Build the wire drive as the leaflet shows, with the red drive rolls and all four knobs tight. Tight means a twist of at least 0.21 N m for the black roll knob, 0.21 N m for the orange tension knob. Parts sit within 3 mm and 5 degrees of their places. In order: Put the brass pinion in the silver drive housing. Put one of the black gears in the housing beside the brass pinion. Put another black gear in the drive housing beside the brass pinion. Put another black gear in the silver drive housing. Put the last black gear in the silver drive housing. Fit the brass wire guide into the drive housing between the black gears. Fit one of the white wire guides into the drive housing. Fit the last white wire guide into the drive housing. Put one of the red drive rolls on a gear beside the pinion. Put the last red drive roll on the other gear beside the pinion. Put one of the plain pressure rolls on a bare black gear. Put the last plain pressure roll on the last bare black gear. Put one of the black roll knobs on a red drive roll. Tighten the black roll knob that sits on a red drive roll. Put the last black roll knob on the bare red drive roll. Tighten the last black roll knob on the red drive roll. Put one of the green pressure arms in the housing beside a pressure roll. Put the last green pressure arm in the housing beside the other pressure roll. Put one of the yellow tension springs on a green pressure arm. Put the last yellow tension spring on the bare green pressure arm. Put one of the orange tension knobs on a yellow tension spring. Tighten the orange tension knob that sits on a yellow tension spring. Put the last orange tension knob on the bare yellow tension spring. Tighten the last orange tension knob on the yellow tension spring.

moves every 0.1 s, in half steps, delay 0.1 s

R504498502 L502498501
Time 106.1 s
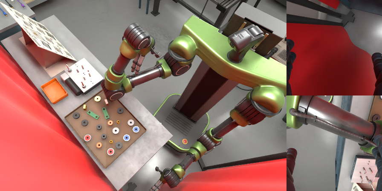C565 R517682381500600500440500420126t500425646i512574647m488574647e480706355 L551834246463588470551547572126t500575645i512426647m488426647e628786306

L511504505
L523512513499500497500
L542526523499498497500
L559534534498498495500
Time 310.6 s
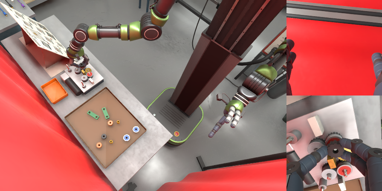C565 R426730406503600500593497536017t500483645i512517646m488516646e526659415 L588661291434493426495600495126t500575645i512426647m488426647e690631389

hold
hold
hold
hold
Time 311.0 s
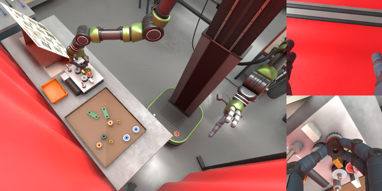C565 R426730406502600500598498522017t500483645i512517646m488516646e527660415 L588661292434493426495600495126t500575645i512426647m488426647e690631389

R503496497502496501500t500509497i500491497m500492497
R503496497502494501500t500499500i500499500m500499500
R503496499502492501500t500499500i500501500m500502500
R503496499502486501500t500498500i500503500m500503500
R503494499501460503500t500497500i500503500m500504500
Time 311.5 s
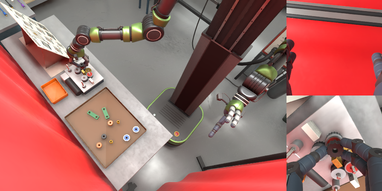C565 R426730406502600500597498526021t500480646i512519647m488518646e527660415 L588661292434493426495600495126t500575645i512426647m488426647e690631389

R504492499501428503500t500495500i500504500m500505500
R504494499499394504500i500504500
R502496501499376502500i500502500
R500496500497364501500
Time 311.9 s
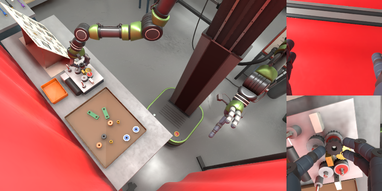C565 R427729405501600501577499564030t500476646i512523647m488522646e526659416 L588661291434493426495600495126t500575645i512426647m488426647e690631389

R498496499497362501500
R500496500497360501500
R503496499498362499500
R503496499499362497500
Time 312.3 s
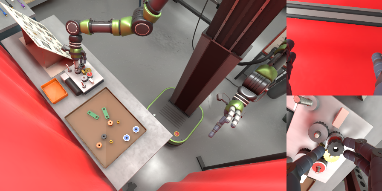C565 R427729405499600500496500600031t500475646i512523647m488523646e511653418 L588661291434493426495600495126t500575645i512426647m488426647e690631389

R504496501501362498500
R504496501501362498500
R504496501501362498500
R504496501501362498500
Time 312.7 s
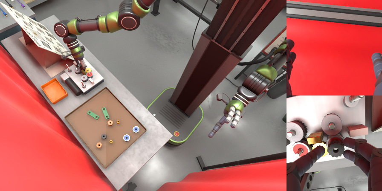C565 R427729406499600499424499565031t500475646i512523647m488523646e495643417 L588661291434493426495600495126t500575645i512426647m488426647e690631389

R504496501503360499500
R506496502503360499500
R504496501504360499500
R503496503504362499500
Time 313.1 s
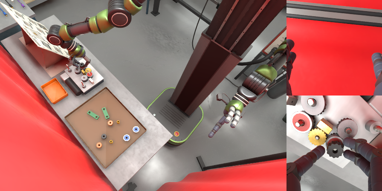C565 R427729406500600499401499488031t500475646i512523647m488523646e488637411 L588661291434493426495600495126t500575645i512426647m488426647e690631389

R503496503504362501500
R503496503502362501500
R501496503504360501500
R501496503504360501500
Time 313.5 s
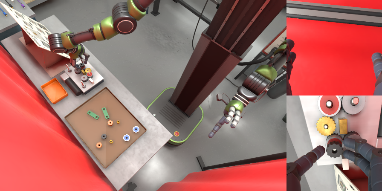C565 R427729406500600498441499419031t500475646i512523647m488523646e497644406 L588661291434493426495600495126t500575645i512426647m488426647e690631389

R501496503503360503500
R501496503501362503500
R499496502501362503500
R499498502501362503500
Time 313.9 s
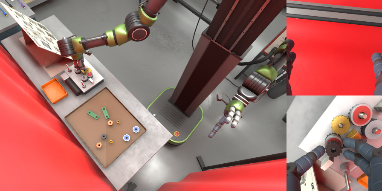C565 R427728406502600499519498402031t500475646i512523647m488523646e512653407 L588661291434493426495600495126t500575645i512426647m488426647e690631389

R499498502501360504500
R499498502501360504500
R500496500499362504500
R500500500499376504500
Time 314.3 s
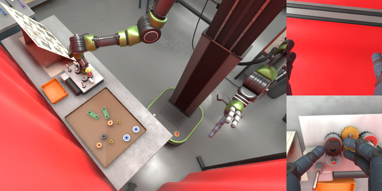C565 R427728406502600500585498448031t500475646i512523647m488523646e525659411 L588661291434493426495600495126t500575645i512426647m488426647e690631389

R498502499498396506500
R496502501498432506500
hold
hold
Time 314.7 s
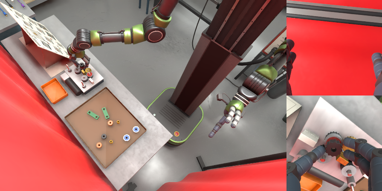C565 R426729406501600500600499493031t500475646i512523647m488523646e529660413 L588661291434493426495600495126t500575645i512426647m488426647e690631389

R502498501499498502500
hold
hold
Rt500505500i500495500m500497501
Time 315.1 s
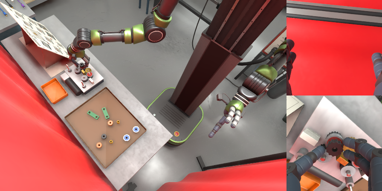C565 R426729406500600500600500494031t500475646i512523647m488523646e529660414 L588661291434493426495600495126t500575645i512426647m488426647e690631389

Ri500494500m500496501
Rt500505500i500494500m500496500
Rt500501500i500494500m500494500
Ri500494500m500494500
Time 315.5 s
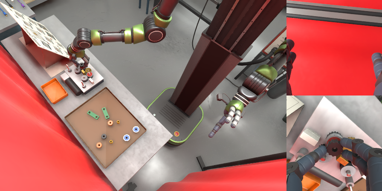C565 R426729406500600500600500494022t500479646i512518647m488518647e529660414 L588661291434493426495600495126t500575645i512426647m488426647e690631389

R503500499i500499500
Rt500505499i500497499m500498499
Rt500511496i500493497m500495497
R500500500t500516494i500488495m500491496
Rt500514495i500489496
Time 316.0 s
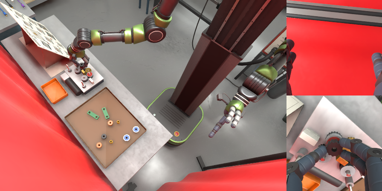C565 R426729406500600500600500494019t500480645i512516647m488516646e529660414 L588661291434493426495600495126t500575645i512426647m488426647e690631389

R502498501500506500500
R502498501500534500500
R504498501500570500500
R504500499500604500500
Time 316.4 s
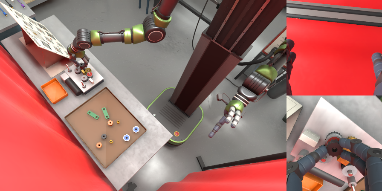C565 R426729406500600500598500478019t500480645i512516647m488516646e528660413 L588661291434493426495600495126t500575645i512426647m488426647e690631389

R504500501500624500500
R504500501503636499500t500516494i500488495m500490496
R504498501503640499500
R504498499503640499500t500515494i500489496
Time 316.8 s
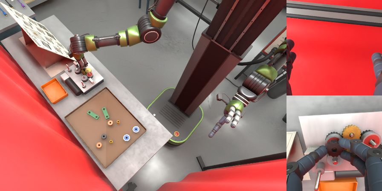C565 R426729406500600499555499416018t500480645i512515646m488516646e519657409 L588661291434493426495600495126t500575645i512426647m488426647e690631389

R504498499503640499500
R504498499501640498500
R506498500501640498500
R506498500501640498500
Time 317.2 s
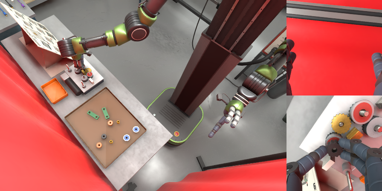C565 R426729406499600499475499403018t500481645i512515646m488516646e504648406 L588661291433493426495600495126t500575645i512426647m488426647e690631389

R505498498501638498500
R505498498501638498500
R505498498500638500500
R505498498498640499500
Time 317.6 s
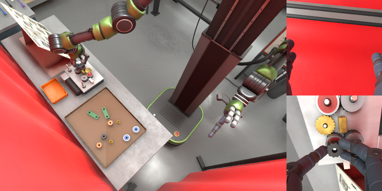C565 R427729406499600500412500453018t500481645i512515646m488517646e490638408 L588661292433493426495600495126t500575645i512426647m488426647e690631389

R505498498498640499500
R505498498498640499500
R503498497498638499500t500514495m500487496
R503498497498638499500
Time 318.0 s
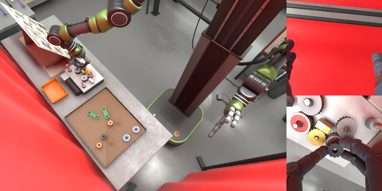C565 R427729406500600501406499534018t500482644i512516646m488517646e490639414 L588661292434493426495600495126t500575645i512426647m488426647e690631390

R503498497498638499500
R503498497497640501500
R503498499499640502500
R503498499499640502500
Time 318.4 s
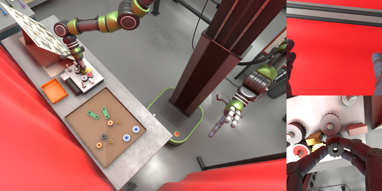C565 R427729406500600501461499592018t500482644i512516647m488518647e502648418 L588661292434493426495600495126t500575645i512426647m488426647e690631390

R503498499499640502500
R503498499499640502500
R503498499499640502500
R503498499501640503500
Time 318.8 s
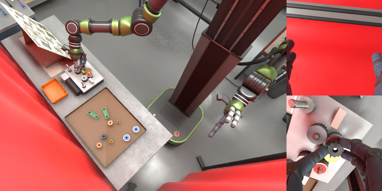C565 R426729406502600500542499591018t500482644i512516647m488517646e518656418 L588661291434493426495600495126t500575645i512426647m488426647e690631390

R503498499501638504500
R503498499501626504500
R503498499501606504500
R503498499501570504500
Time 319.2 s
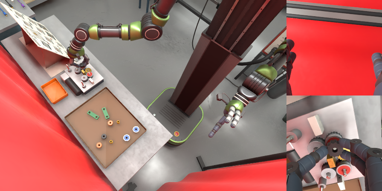C565 R426729406502600499593499537018t500481645i512516647m488517646e527660415 L588661292434493426495600495126t500575645i512426647m488426647e690631389

hold
hold
hold
hold
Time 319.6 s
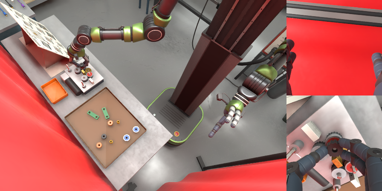C565 R426729406500600499598500522018t500481645i512515646m488516646e529660415 L588661292434493426495600495126t500575645i512426647m488426647e690631389

R503496499502496501500t500510497i500491497m500491497
R503496499502494501500t500503499i500497499m500497499
R503496499502492501500t500499500i500501500m500501500
R501496498502486501500t500498500i500502500m500502500
R501494498501460503500t500498500i500504500m500504500
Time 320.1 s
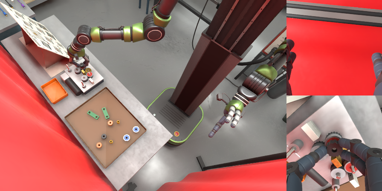C565 R426729406501600499597499525021t500479645i512516647m488517647e528660415 L588661292434493426495600495126t500575645i512426647m488426647e690631389

R501492498501426503500t500497500i500504500m500504500
R503492499501394503500
R500494500501376503500t500499500i500503500m500503500
R500498500499366502500i500503500
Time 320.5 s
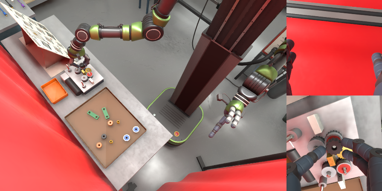C565 R427729405501600500577499564028t500476645i512521647m488521647e524659416 L588661291434493426495600495126t500575645i512426647m488426647e690631389

R498496499497362501500
R500496500498362499500m500501500
R502496501500362500500
R504498501501362498500
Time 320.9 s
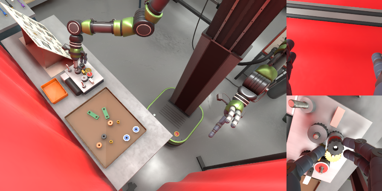C565 R427729405499600500506500600030t500476645i512523647m488523647e511653418 L588661291434493426495600495126t500575645i512426647m488426647e690631389

R504498499501360498500
R504496499501360498500
R504496501501362498500
R503496503501362498500
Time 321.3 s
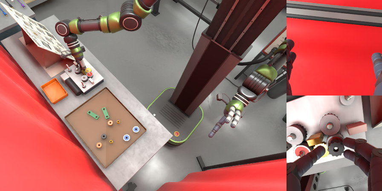C565 R427729405499600500431499572030t500476645i512523647m488523647e496643416 L588661291434493426495600495126t500575645i512426647m488426647e690631389

R504496501503362499500
R504496501503362499500
R504496501504362499500
R503496503504360499500
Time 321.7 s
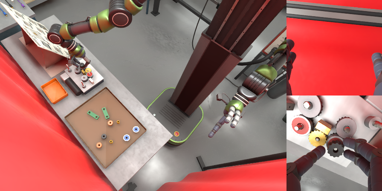C565 R427729406500600498400499499030t500476645i512523647m488523647e488637411 L588661291434493426495600495126t500575645i512426647m488426647e690631389

R503498503504360501500
R503498503504360501500
R501498503504362501500
R501498503504362501500
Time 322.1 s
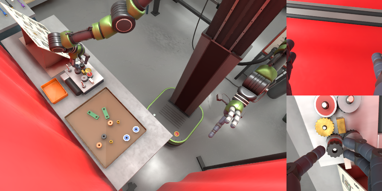C565 R427729406500600499433499425030t500476645i512523647m488523647e497644406 L588661291434493426495600495126t500575645i512426647m488426647e690631389

R501498504501362503500
R501498504501360503500
R499496504501360503500
R499496502502360505500
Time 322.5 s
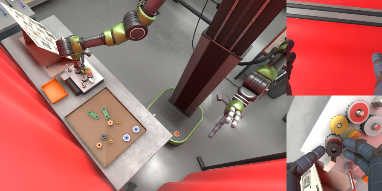C565 R427729406502600499509498400030t500476645i512523647m488523647e512653407 L588661291434493426495600495126t500575645i512426647m488426647e690631389

R500496500501360504500
R500498500501360504500
R498498499499364504500
R497500501498376506500
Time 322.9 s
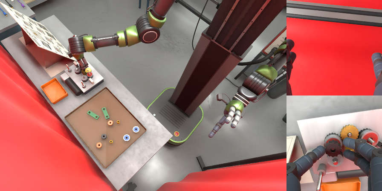C565 R427729406502600500580498440030t500476645i512523647m488523647e525659411 L588661291434493426495600495126t500575645i512426647m488426647e690631389

R498502499498394506500t500499500
R497502501500432506500
R497500501501466504500
R498498499
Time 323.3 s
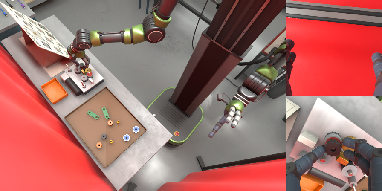C565 R427729406500600500600500492031t500475645i512523647m488523647e529660413 L588661291434493426495600495126t500575645i512426647m488426647e690631389

hold
Rt500501500
Rt500504500i500495500m500496500
Rt500505500m500495500
Rt500505500i500495500m500495500
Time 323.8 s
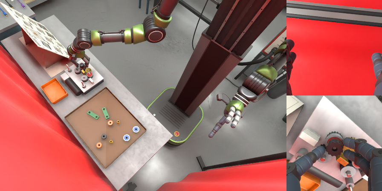C565 R426729406500600500600500494027t500477645i512521647m488522647e529660413 L588661291434493426495600495126t500575645i512426647m488426647e690631389

Rt500505500i500494500m500495500
Rt500502500i500499500m500495500
Rt500499500m500495500
Rm500498500
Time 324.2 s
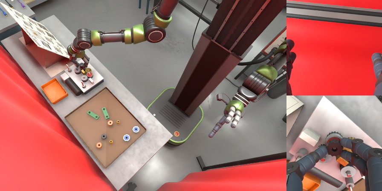C565 R426729406500600500600500494021t500479646i512519647m488516647e529660413 L588661291434493426495600495126t500575645i512426647m488426647e690631389

Rt500507498i500493498m500497499
Rt500512496i500490497m500494497
Rm500493497
R502498501500506500500t500511496i500490497m500492497
R504498501500534500500
R504498501500570500500
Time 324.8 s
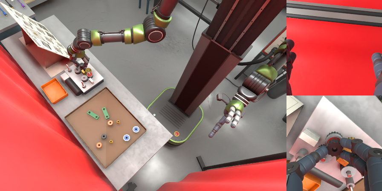C565 R426729406500600500599500489018t500481645i512517647m488515646e529660413 L588661291434493426495600495126t500575645i512426647m488426647e690631389

R504500501500604500500
R504498501500626500500t500512496m500492497
R504498501500636500500t500514495i500489496m500491497
R504498501502640501500t500516494i500488496m500490496
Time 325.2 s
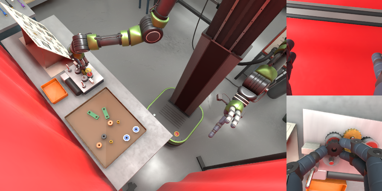C565 R426729406500600499571499430017t500481645i512516647m488514646e522658410 L588661291434493426495600495126t500575645i512426647m488426647e690631389

R506498502503640499500
R506498500503640499500t500515494
R506498500501640498500
R506498500501640498500
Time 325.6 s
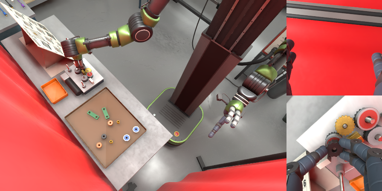C565 R426729406499600500496499400017t500481645i512516647m488514646e508651406 L588661291433493426495600495126t500575645i512426647m488426647e690631389

R506498500501640498500
R507498498501638498500t500513495i500490496m500491497
R507498498499638497500t500515494i500489495m500490496
R507496498499638497500
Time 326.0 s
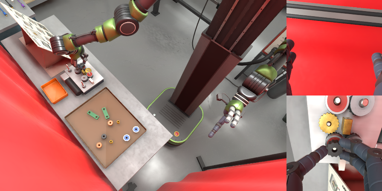C565 R427730406499600500423499436017t500482645i512516646m488515646e493640407 L588661292433493426495600495126t500575645i512426647m488426647e690631389

R507496498498640499500
R506496496498640499500t500514495i500488496m500489496
R504496495498640499500
R504496495498640499500
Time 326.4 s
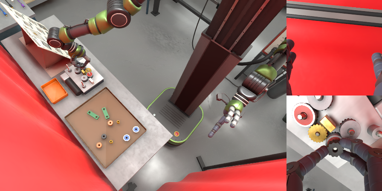C565 R427730406500600501401500514017t500483644i512517646m488515646e488637412 L588661292434493426495600495126t500575645i512426647m488426647e690631390

R503496497498640499500
R501496496499638502500
R501498496499638502500
R501496496499640504500
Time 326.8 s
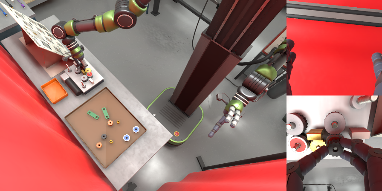C565 R427730406501600501443499582017t500483644i512518647m488516646e498646417 L588661292434493426495600495126t500575645i512426647m488426647e690631390

R501496498499640504500
R501496498499640504500
R501496498499640504500
R500496500499642504500
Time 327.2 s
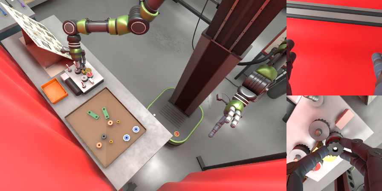C565 R427730406502600501522499598017t500483645i512518647m488515646e514655418 L588661291434493426495600495126t500575645i512426647m488426647e690631390

R502496501499642504500
R502496501501638504500
R502496501501626504500
R502496501502606505500
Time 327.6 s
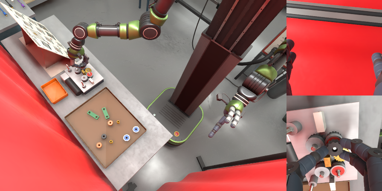C565 R426730406502600500586499551017t500482645i512517647m488514646e526659416 L588661291434493426495600495126t500575645i512426647m488426647e690631389

R502496501501570504500
hold
hold
R503496499503502503500
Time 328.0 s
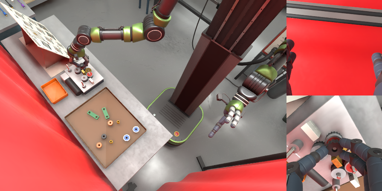C565 R426730406501600499597499522017t500482645i512517647m488514646e528660415 L588661291434493426495600495126t500575645i512426647m488426647e690631389

hold
hold
hold
R502494501502496501500t500511496i500490496m500492497
R502494501502492501500t500504499i500497499m500497499
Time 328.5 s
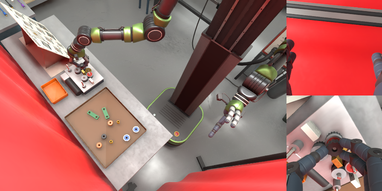C565 R426730406500600500598500522017t500482645i512517647m488514646e529660415 L588661292434493426495600495126t500575645i512426647m488426647e690631389

R502494501502488501500t500499500i500501500m500501500
R503492499501482503500t500498500i500502500m500502500
R503492499501456503500t500497500i500503500m500504500
R503490499499426502500t500497500i500504500m500505500
